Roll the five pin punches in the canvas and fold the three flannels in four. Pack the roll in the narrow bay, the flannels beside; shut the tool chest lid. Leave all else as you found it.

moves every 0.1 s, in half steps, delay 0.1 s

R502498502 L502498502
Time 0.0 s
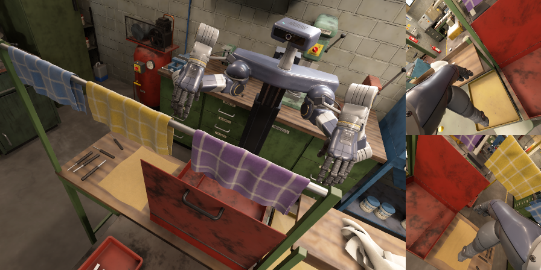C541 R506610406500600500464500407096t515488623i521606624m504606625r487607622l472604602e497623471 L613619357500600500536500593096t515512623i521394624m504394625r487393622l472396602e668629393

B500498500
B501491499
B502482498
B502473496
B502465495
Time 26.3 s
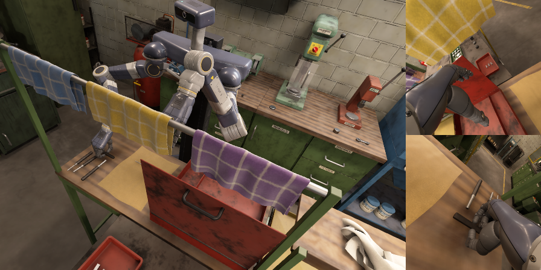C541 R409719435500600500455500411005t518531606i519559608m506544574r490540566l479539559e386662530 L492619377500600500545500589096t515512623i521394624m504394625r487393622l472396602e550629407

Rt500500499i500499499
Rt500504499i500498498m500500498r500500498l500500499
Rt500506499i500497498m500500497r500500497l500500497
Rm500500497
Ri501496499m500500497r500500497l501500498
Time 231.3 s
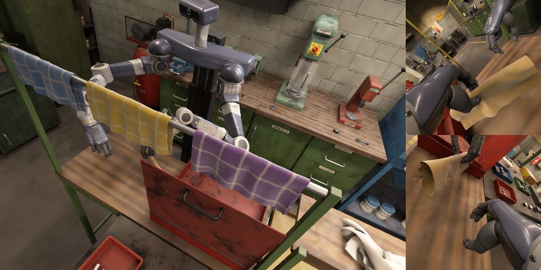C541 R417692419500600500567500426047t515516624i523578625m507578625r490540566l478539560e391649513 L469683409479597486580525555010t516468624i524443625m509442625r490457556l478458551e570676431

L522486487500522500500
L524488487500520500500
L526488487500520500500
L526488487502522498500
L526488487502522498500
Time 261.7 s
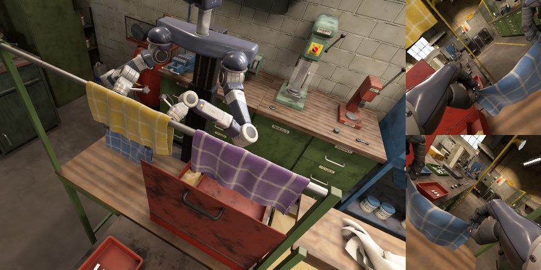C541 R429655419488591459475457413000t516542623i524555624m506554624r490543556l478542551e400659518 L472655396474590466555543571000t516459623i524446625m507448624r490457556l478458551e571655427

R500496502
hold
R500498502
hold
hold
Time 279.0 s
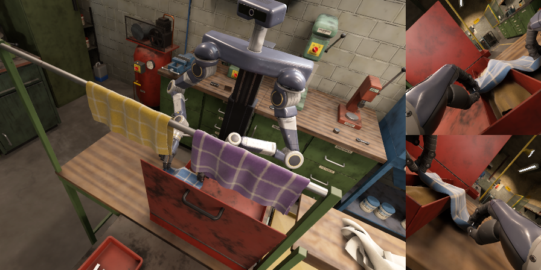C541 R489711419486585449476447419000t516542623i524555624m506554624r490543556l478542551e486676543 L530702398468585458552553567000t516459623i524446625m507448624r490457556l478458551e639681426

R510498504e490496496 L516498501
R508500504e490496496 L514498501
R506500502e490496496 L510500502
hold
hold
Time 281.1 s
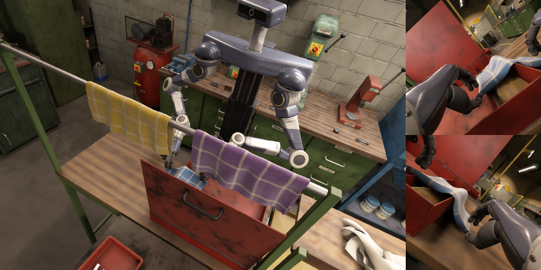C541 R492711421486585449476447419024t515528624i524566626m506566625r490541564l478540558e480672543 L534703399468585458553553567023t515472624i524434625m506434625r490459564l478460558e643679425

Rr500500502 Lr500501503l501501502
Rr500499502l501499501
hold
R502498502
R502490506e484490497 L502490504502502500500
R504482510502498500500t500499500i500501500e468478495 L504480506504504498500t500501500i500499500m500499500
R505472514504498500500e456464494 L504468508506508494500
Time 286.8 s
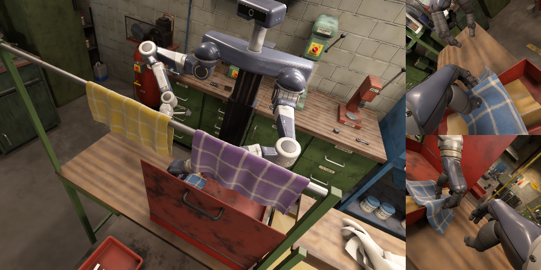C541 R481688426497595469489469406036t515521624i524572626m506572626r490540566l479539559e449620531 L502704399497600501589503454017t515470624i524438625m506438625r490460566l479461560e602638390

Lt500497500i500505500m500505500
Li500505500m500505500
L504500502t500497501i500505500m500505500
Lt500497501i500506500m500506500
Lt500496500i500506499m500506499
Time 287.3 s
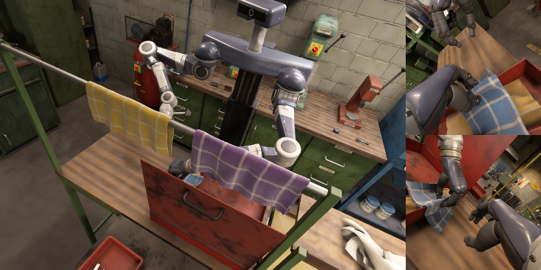C541 R481688426497595469489469406036t515521624i524572626m506572626r490540566l479539559e449620531 L502704400497600501589503454008t515466625i524443626m506443626r490460566l479461560e602638390

Lt500494500i499508499m500507499
Lt500493499i499506499m500503498
Lt500495499i499504499m500504498
Lt500491497i498507497m499507497r500500499l500500499
Lt501487496i497510497m499510497r500500497l500500497
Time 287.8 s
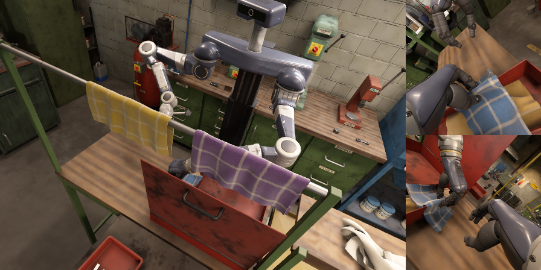C541 R481688426497595469489469406036t515521624i524572626m506572626r490540566l479539559e449620530 L502704400497600501589504454006t515465625i525445627m507445627r490460566l479461560e602638390

Lt501484495i497511497m499511496
Lr500500497l501500497
L506500498i497511496r500500497l501499497
L508496498r500500497
L506492498r500500497l500500498
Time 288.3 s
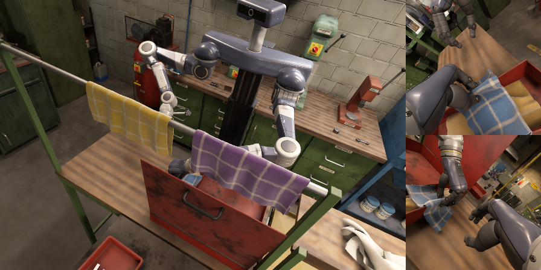C541 R481688426497595469489469406036t515521624i524572626m506572626r490540566l479539559e449620530 L502704400497600502589504454005t515465625i525446627m508445627r490460562l479460555e602638390

L506488498t502484495r500500497l500500498
L506486500l500500498
L506486500r500499498l500499498
L506486500
L506484498r499499498l500499499
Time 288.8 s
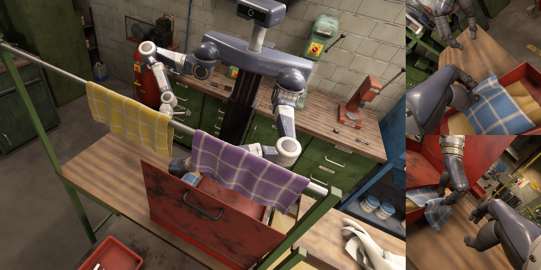C541 R481688426497595469489469406036t515521624i524572626m506572626r490540566l479539559e449620530 L502702400497600501589503454004t514464625i525445627m508445628r491459558l479460552e602637389

L506484498r499499499l500499499
L506486498
L506488498r500498499l500499499
L506490498m498510495
L506490498
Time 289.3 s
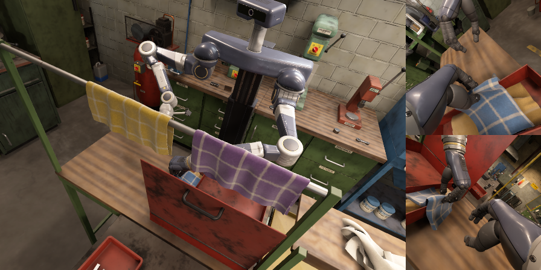C541 R481688426497595469489469406036t515521624i524572626m506572626r490540566l479539559e449620530 L502698400497600501589504454001t515462625i524447627m507446627r490458556l478458551e602635389

L506490500
L504486500
L502482502
L502486504
hold
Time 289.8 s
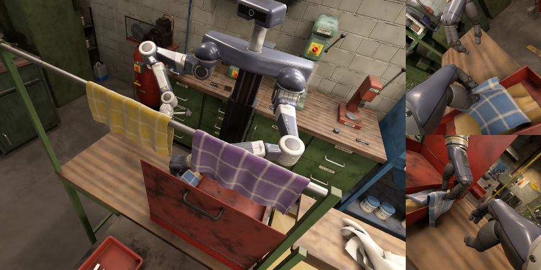C541 R482688426497595469489469406036t515521624i524572626m506572626r490540566l479539559e449620530 L503695399497600501589503454001t514463625i524447626m506447627r490457556l478458551e603634389

hold
L502498500
hold
hold
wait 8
L504490500
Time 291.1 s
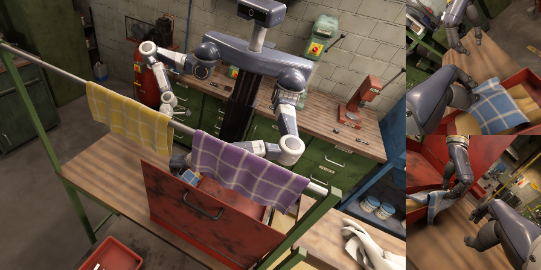C541 R481688426497595469489469406036t515521624i524572626m506572626r490540566l479539559e449620531 L502695400497600501589503454001t514463625i524447626m506447627r490457556l478458551e603634389

L504480500t502481493i497511496m499512494e498484498
L502468500t503478491i497513495m499513493
L502462502
L504460502
L504460500t502477491i495512495
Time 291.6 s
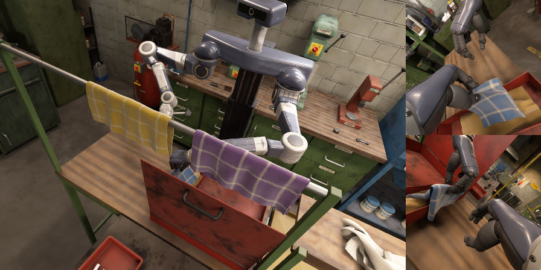C541 R481688426497595469489469406036t515521624i524572626m506572626r490540566l479539559e449620531 L503687399497600501589503454000t515463625i526448626m509447627r490457556l478458551e603629388

L506460500
L506458500e500476496
L508458498e504474498
L512454498e506476498
L512452498e510476498
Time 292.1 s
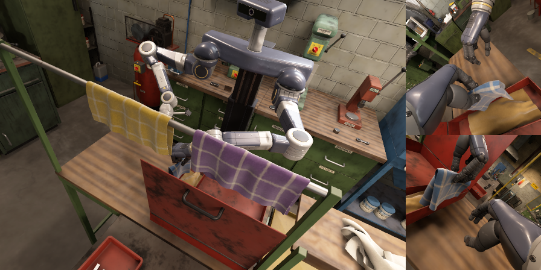C541 R481688426496595469489469406036t515521624i524572626m506572626r490540566l479539559e449620531 L504675399497600501589503454000t515463625i525448626m509447627r490457556l478458551e605622387

L514456497e506480498
L510460496
L508472498
L506486500
hold
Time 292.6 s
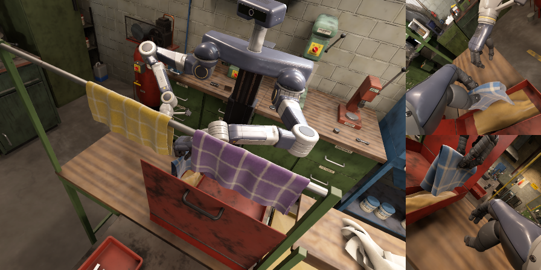C541 R481688426497595469489469406036t515521624i524572626m506572626r490540566l479539559e449620531 L506667398497600501589503455000t515463625i525448626m509447627r490457556l478458551e607618387

hold
hold
hold
hold
hold
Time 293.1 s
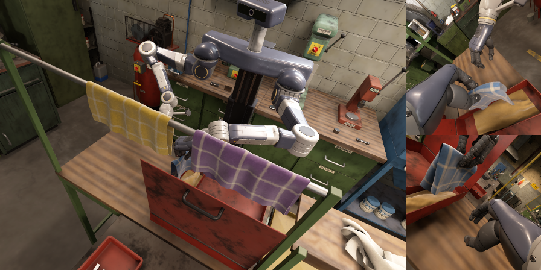C541 R481688426497595469489469406036t515521624i524572626m506572626r490540566l479539559e449620531 L506667398497600501589503454000t515463625i525448626m509447627r490457556l478458551e607618387

hold
hold
hold
L501502486
L501508468
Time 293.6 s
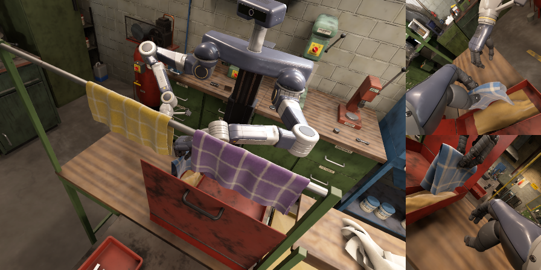C541 R481688426497595469489469406036t515521624i524572626m506572626r490540566l479539559e449620531 L506667396497600501589503454000t515463625i525448626m509447627r490457556l478458551e607619387

L500516448502500502500
L501522434e488522502
L501524428502500504500e482520503
L501522428
L505522432500500504500
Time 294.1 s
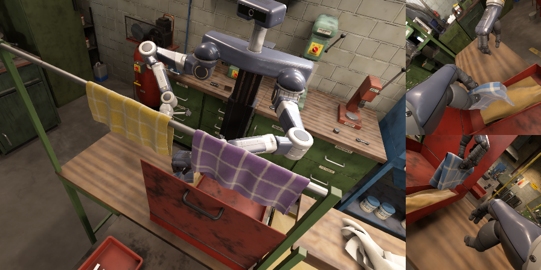C541 R481688426497595469489469406036t515521624i524572626m506572626r490540566l479539559e449620530 L505673379495600503589506454000t515463625i525448626m509447627r490457556l478458551e603625387

L514526437
L522528455500500504500
L531526471502498504500
L539524478502498504500e524516499
L541524482500500504500e528514499
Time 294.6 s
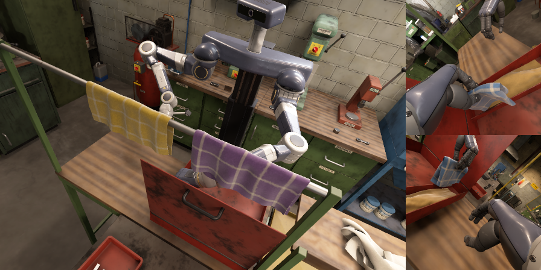C541 R481688426497595469489469406036t515521624i524572626m506572626r490540566l479539559e449620531 L512681366491600505589510455000t515463625i525448626m509447627r490457556l478458551e604630388

L541524482500500506500e528518499
L541524482502500506500
L541520482502500504500
L539520482502500504500
L539524482502500504500
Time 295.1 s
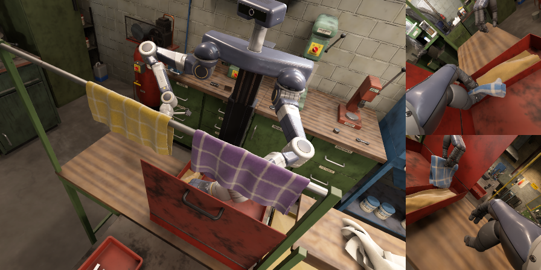C541 R481688426497595469489469406036t515521624i524572626m506572626r490540566l479539559e449620531 L521687362487599506588514455000t515463625i525448626m509447627r490457556l478458551e612636388

L537528485502500504500
L535530485502500504500
L534532487502500504500
L534534487502500504500
L534534487e504512504
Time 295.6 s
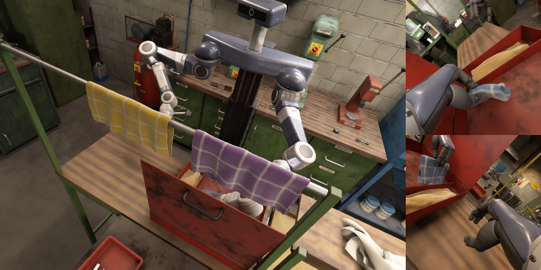C541 R481688426497595469489469406036t515521624i524572626m506572626r490540566l479539559e449620531 L530696357483598508588519455000t515463625i525448626m509447627r490457556l478458551e617642390

L532532487502500502500e500510502
L528530487502500504500e498514504
L524528491502500504500
L522524491
L522522491500500502500
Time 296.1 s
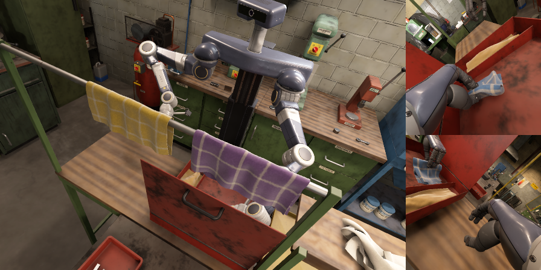C541 R481688426497595469489469406036t515521624i524572626m506572626r490540566l479539559e449620531 L537704353481598510587522456000t515463625i525448626m509447627r490457556l478458551e617645391

L522522493502500504500
L522522495
L518520495500500502500
L516516495500500502500
L516512495
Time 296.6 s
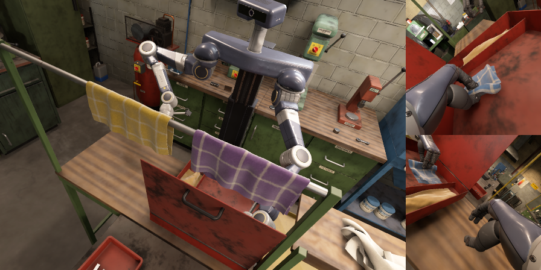C541 R481688426497595469489469406036t515521624i524572626m506572626r490540566l479539559e449620531 L542711351478597511586525456000t515463625i525448626m509447627r490457556l478458551e616648392

L514508495500500502500
L512506498500500502500
hold
hold
hold
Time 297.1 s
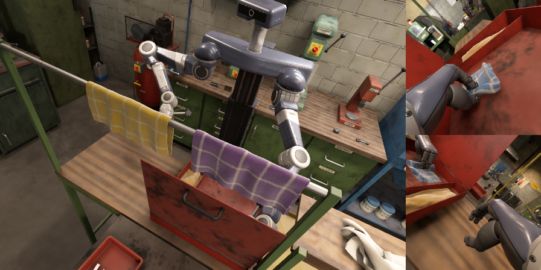C541 R481688426497595469489469406036t515521624i524572626m506572626r490540566l479539559e449620531 L544712350477597512586526456000t515463625i525448626m509447627r490457556l478458551e615649392

hold
L504500500
L508500498t502482494i497509497m497509495r500501502l500501501
L508500498t501496498i499497499m498497498r500501504l501502505
L508500500t500499499i500494500r500503507l501501505
L508500500t501509500i500488499m499488499r500502507l501502507
L508498500t500514500i500484499m499486500r500501505
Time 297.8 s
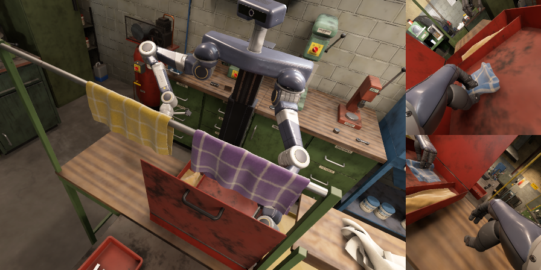C541 R481688426497595469489469406036t515521624i524572626m506572626r490540566l479539559e449620530 L545712349477597512586525456004t515462624i524443626m507444625r490460562l479460555e615649392

Lt500511500i499490499m499489500r500500502
Lt500504500i500497500m500497500r500500502l500500501
L502498502r500500501
Lt500499500
hold
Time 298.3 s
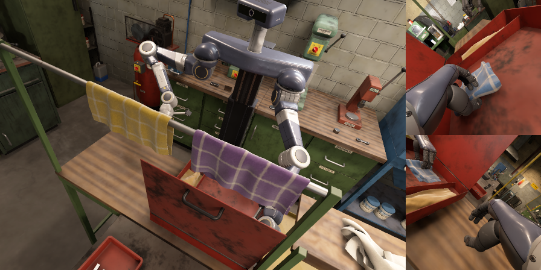C541 R481688426497595469489469406036t515521624i524572626m506572626r490540566l479539559e449620531 L546712349477597512586525456026t515474624i524433625m506433625r490460566l479461559e615649392

L504494502
L506486502498500496500m500499500
L508478502496500494500
L508474504496500492500t500501500i500499500
L502470510496492490500m500499500e536480497
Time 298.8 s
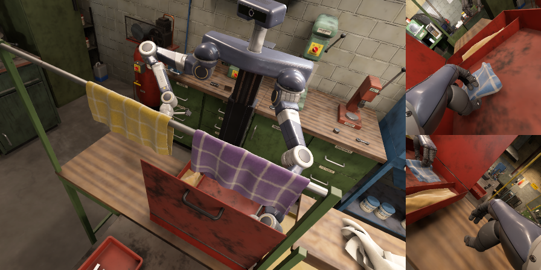C541 R481688426497595469489469406036t515521624i524572626m506572626r490540566l479539559e449620531 L547708349481598509587521456026t515474624i524433625m506432625r490460566l479461559e619647391

L495464520496484488500t500502500i500498500m500498500
L487458531496476488500
L479456539496470488500t500502500i500498500
L482454541498468492500m500499500
L488454541498466496500t500502500i500498500m500499500e550466504
